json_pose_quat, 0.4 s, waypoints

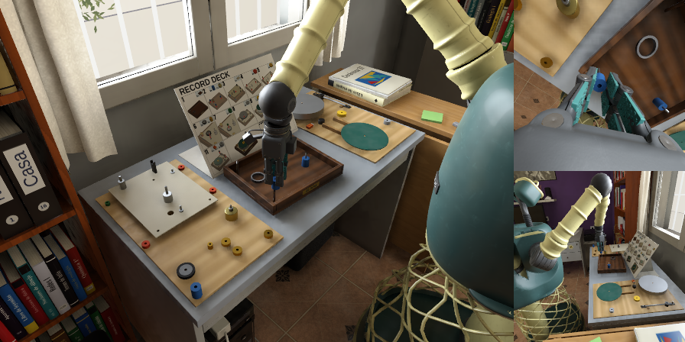R 595 27 115, 0 -4 -100, 1 -100 4, 20. Base. Camera 383 780 734, 26 -75 -61, -95 -33 -1
{"arm": {"position": [0.595, 0.027, 0.115], "rotation": [0.018, 1.000, 0.006, 0.001], "gripper": 0.020}, "base": [0.000, 0.000, 0.000]}

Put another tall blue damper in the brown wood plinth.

{"arm": {"position": [0.597, 0.026, 0.106], "rotation": [0.021, 1.000, 0.006, 0.007], "gripper": 0.000}}
